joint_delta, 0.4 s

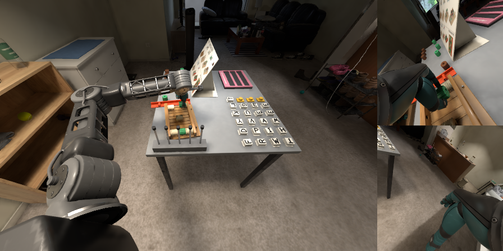R joints 22 114 -15 132 88 -52 43, 433 -365 162, 0 0 -100, 100 0 0, 96, tips 15 -12 123, 21 106 124, 4 106 125, -13 107 122. L joints 120 95 -116 110 52 -94 85, 432 608 87, -3 0 -100, -29 -96 1, 16, tips 15 -25 124, 15 -67 125, 6 -45 63, -10 -44 55. Torso joints 225. Base. Head 63 49. Camera 195 70 556, 30 59 -75, 89 -45 0

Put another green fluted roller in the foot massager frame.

R499500501500500500500500 L487523494533483546550485t501487497i502512498m500500500r500500500 B500500500 E499500
